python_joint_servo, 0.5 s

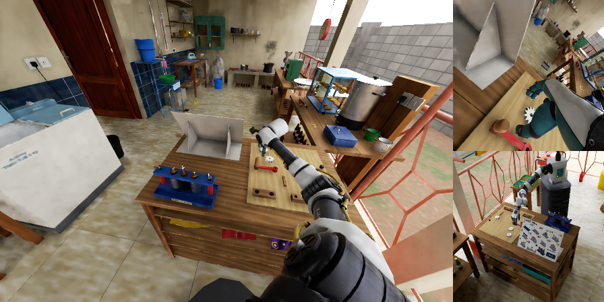R joints 19 60 78 38 -68 33, 464 -667 917, 0 1 -100, 75 -67 -1, 68, tips 15 5 124, 24 88 125, 7 88 125, -10 40 66, -22 39 59. Torso joints 320. Base. Head -40 36. Camera 84 -63 1432, 59 -52 -62, -64 -76 3
arm.servo_j([0.333, 1.052, 1.364, 0.669, -1.193, 0.585])
arm.gripper.move(0.068)
arm.move_thumb(0.015, 0.005, 0.124)
arm.move_index(0.024, 0.088, 0.125)
arm.move_middle(0.007, 0.088, 0.125)
arm.move_ring(-0.010, 0.040, 0.066)
arm.move_little(-0.022, 0.039, 0.059)
torso.move(0.320)
base.move(0.000, 0.000, 0.000)
head.move(-0.700, 0.620)

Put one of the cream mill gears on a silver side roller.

arm.servo_j([0.470, 0.971, 0.977, 0.623, -1.002, 0.389])
arm.move_thumb(0.015, 0.006, 0.124)
arm.move_little(-0.021, 0.039, 0.059)
base.move(0.000, 0.000, -0.001)
